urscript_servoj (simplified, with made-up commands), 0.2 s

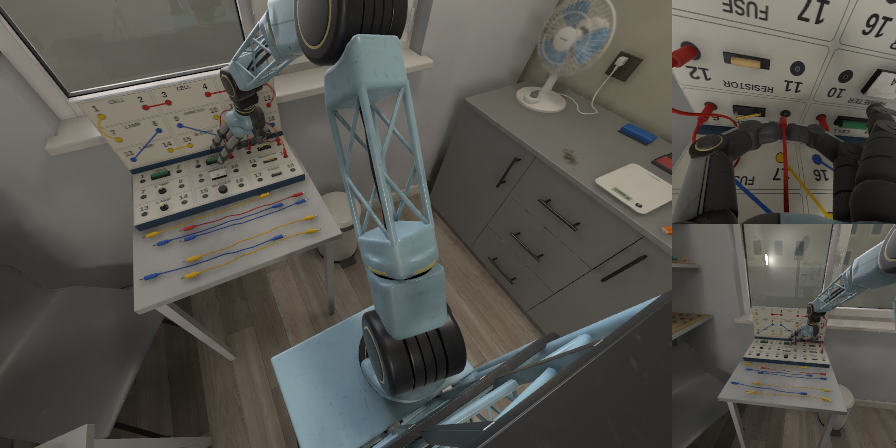R joints 10 37 21 91 -17 35 -77, 870 73 75, 34 7 -94, -8 100 5, 4, tips 0 -16 158, 30 111 168, 0 12 160, -30 111 168. Torso joints 329. Base. Camera 6 169 692, 53 -27 -80, -46 -89 0
servoj([0.1815, 0.6393, 0.3661, 1.5927, -0.2954, 0.6084, -1.3518])
rq_move(248)
set_thumb([0.000, -0.016, 0.158])
set_index([0.030, 0.111, 0.168])
set_middle([0.000, 0.012, 0.160])
set_ring([-0.030, 0.111, 0.168])
set_torso([0.329])
set_base([0.000, 0.000, 0.0000])

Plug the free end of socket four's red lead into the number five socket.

servoj([0.1850, 0.6963, 0.3994, 1.4682, -0.2773, 0.7970, -1.4152])
rq_move(255)
set_thumb([0.000, -0.008, 0.154])
set_index([0.030, 0.103, 0.172])
set_middle([0.000, 0.000, 0.154])
set_ring([-0.030, 0.104, 0.172])
set_base([0.000, 0.000, -0.0003])
